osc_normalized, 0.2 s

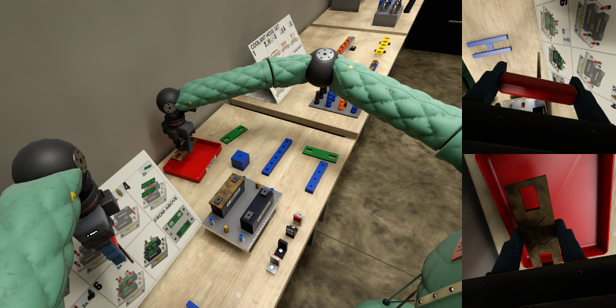R 992 -77 70, 0 1 -100, -99 -13 0, 43. L 756 349 279, 0 0 -100, 91 -42 0, 83. Base. Camera 376 408 738, 45 -56 -70, -83 -54 -11

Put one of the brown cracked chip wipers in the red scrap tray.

[0.027, -0.008, -0.034, -0.003, 0.004, 0.004, 0.40, 0.000, 0.000, 0.000, 0.000, 0.000, 0.000, -0.09, 0.000, 0.000, 0.000]
